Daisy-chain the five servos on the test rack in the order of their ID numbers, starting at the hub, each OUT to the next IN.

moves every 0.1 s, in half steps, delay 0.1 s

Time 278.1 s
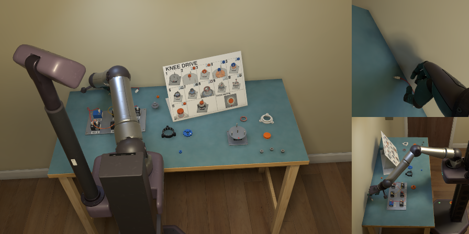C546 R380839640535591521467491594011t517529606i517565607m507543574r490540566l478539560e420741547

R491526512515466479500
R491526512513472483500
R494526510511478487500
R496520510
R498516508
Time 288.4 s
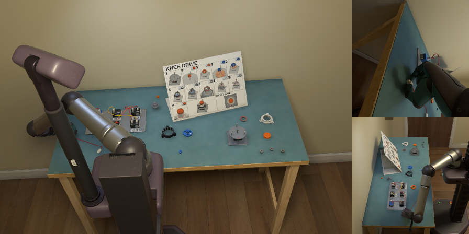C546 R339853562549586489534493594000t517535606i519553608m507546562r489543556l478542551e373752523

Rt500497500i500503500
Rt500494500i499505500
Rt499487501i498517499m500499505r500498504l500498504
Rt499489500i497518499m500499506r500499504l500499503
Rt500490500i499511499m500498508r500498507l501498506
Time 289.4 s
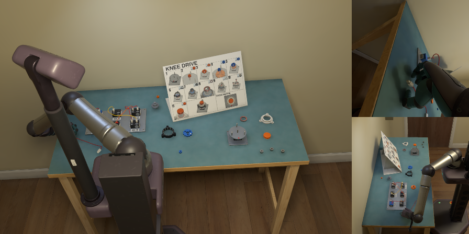C546 R339853562549587488534493594023t516519606i517570607m506543573r490541564l478540557e373752523

Rr500500502l501500501
Rt502501500
hold
Rt502502500l500499501
Rt501502500
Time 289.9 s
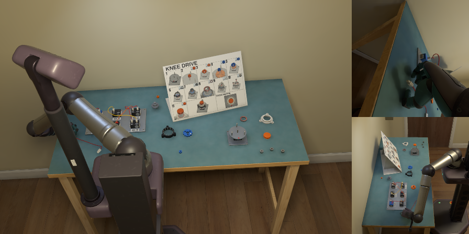C546 R339853562549587488534493594023t517519606i517570607m506543574r490541566l479540559e373752523

Rt500502501
hold
Rl501500500
hold
R504498498
R504490498
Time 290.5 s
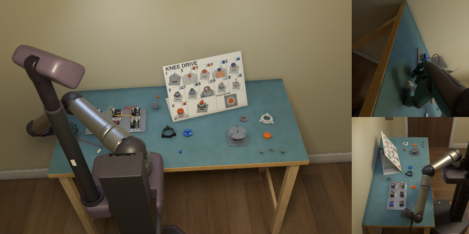C546 R339853562549587488534493594020t517522607i517570607m506543574r490541566l479539560e373752523

R504480498
R502466498t500501500e496478494
R504458496500502500500t500506499i500497500
R517454489500508498500t499503499i500498500r500500499
R533458480498516496500t500504500i500498501r501500500
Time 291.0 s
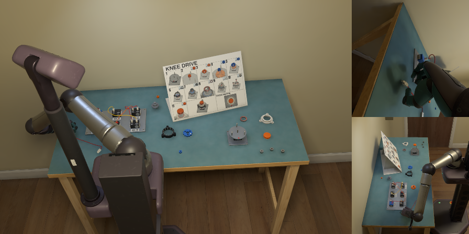C546 R340849562549587488534493594018t517523607i517569607m506543574r490541566l479539560e374749522

R554468469496526492500t500502499i500497499m500500499r500500499l500500499
R568480459495536490500t500502500i500499500m500500501r500499500l501500500
R576488454493542488500t500502499i501496498m500500499r500500499l500500499
R579492452493546488500t500499500i500500501m500500501r500500501l500500501
R580494454491548488500t500500501
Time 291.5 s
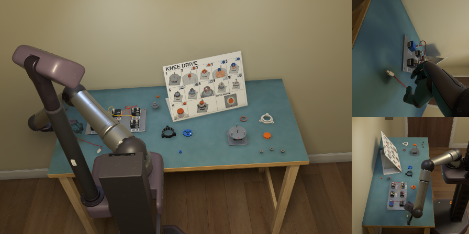C546 R351843554550583475554493584011t517528606i518565607m506543574r490540566l479539559e378743525

R580496454491548488500t500499501
R580496454489548489500i500501500
R581496452489548489500
R581496452488548491500r500500499e543490530
R578498454488548491500
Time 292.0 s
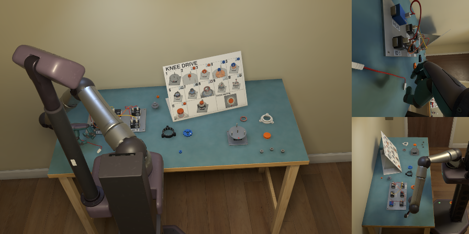C546 R367842544543577453578493562013t517527607i518567608m506543575r490540567l479539560e385741531

R572504460488546493500
R562510465488542493500
R543516474488534495500
R527520483490526496500
R512518493494516498500
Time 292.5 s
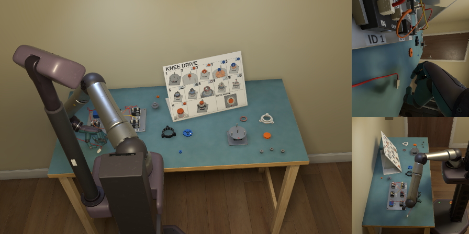C546 R379843536531571437592493538013t517527607i518567608m506543575r490540566l479539560e395741537

R506514496498510498500
hold
R502502498500502500500
hold
hold
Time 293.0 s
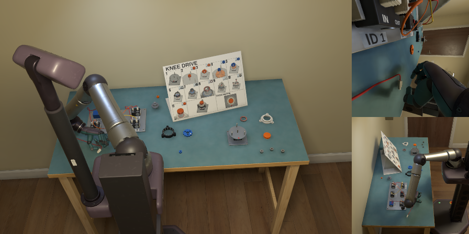C546 R380846535527569433595493530013t517527607i518567608m506543575r490540566l479539560e396744539

R502488498510506504500
R500478498518512505500
R500472500524524505500
R498476500522534503500
R498484502518540503500
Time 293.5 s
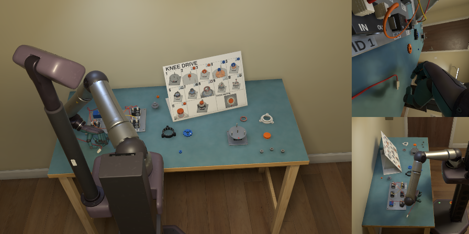C546 R380843536520576438597492522013t517527607i518567608m506543575r490540566l479539560e398739539

R496488502516544501500
R496494502512544501500
R496496500508544500500
R496502500504544500500e545518526
R496506502500544500500e552532533
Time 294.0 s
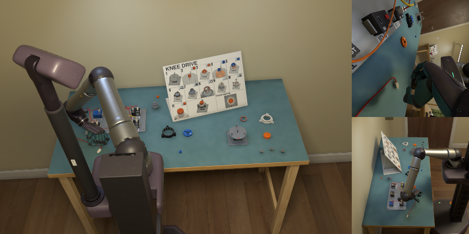C546 R378842536501582443599492490013t517527607i518567608m506543575r490540566l479539560e404736540

R498510502498546500500e560538535
R498512502496546500500e562542533
R498514500494544502500e567546531
R496514502492540502500e567548527
R498516502492534504500e559552525
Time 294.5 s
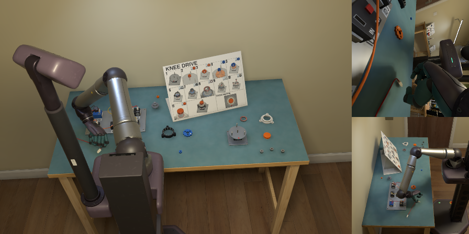C546 R376844537484581444592491462013t517527607i518567608m506543575r490540566l479539560e416743547

R498516500492526506500e545544518
Re531532512
R500506498496506504500
hold
hold
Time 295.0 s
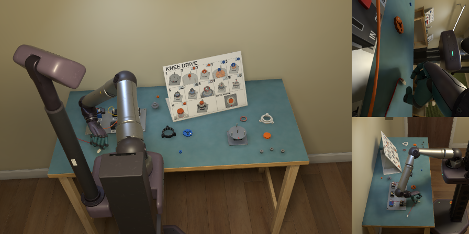C546 R375847537472578443584491447013t517527607i518567608m506543575r490540566l479539560e425751550

hold
R504504498
R504512496e506514502
R506518496e510524504
R504520496e516530505
R504518498e512530505
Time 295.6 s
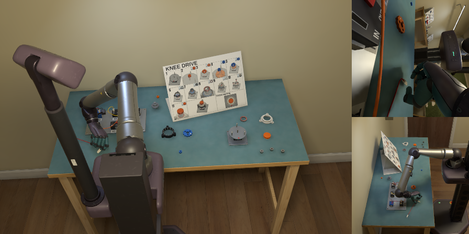C546 R375848537472577443584491447013t517527607i518567608m506543575r490540566l479539560e426753551

R504518498e510532504
R502516498e510526502
R502516498e508526502
Re504520502
hold
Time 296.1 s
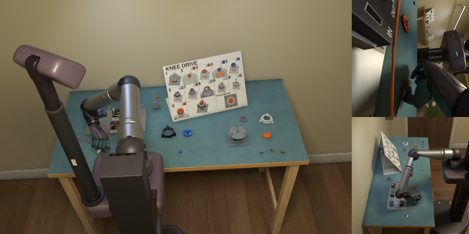C546 R376852537472577443584491447013t517527607i518567608m506543575r490540566l479539560e428759552

hold
Rt501505500i500495500
hold
Ri500495500
Ri501495500
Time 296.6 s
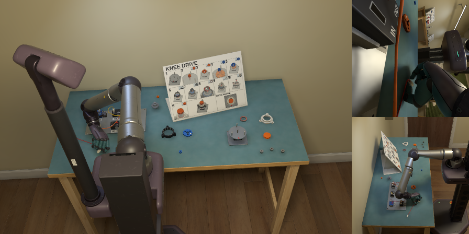C546 R376853537472577443584491447010t516529606i518565608m506543575r490540566l479539560e429760552

Ri501495500
Rt501501500i501495500
Rt501503501i500495500
Ri500495500
Rt501504500i501494499
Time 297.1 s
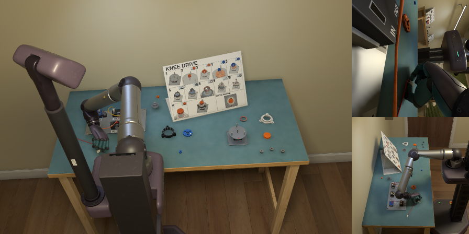C546 R376853537472577443585491447002t517533606i519557608m506543574r490540566l479539560e429760552

Rt501499500i500499499
Rt501503498i501496497m500500499r500500499l500500499
Rt501508495i501492494m500500497r500500497l501500497
Rt502511494i502489493
Rt501506497i501493496m500500497r500500497
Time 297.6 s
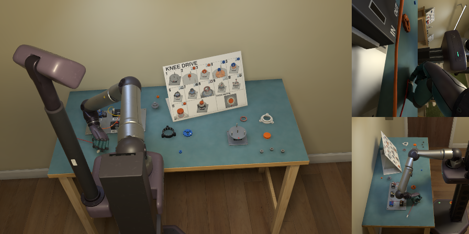C546 R376853537473577443584491447000t517535606i519555608m506543573r490540565l479539559e429760552

Rt501503499i501496498m500500497r500500497l501500497
R502500498t501504498i500495497m500500497
Rt501503499i501496498m500500497r500500497
Rt501504498i501495497m500500497r500500497l500500498
Rt501503499i501496498m500500497l500500498
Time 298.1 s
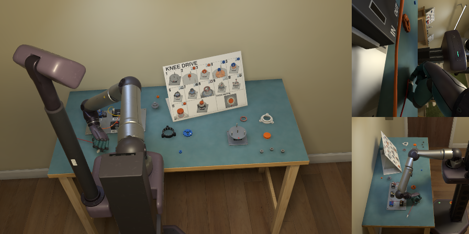C546 R376853537472577443584491447000t517535605i519554608m506543569r490540561l479539555e429760552

R502496498t501505498i501494497m500500497r500501497l500500498
R502490498t501503499i501496498m500500497l500501498
R502480500
R502470502m500501498r499501499
R504466506504500498500t500505498i500494497l500501499
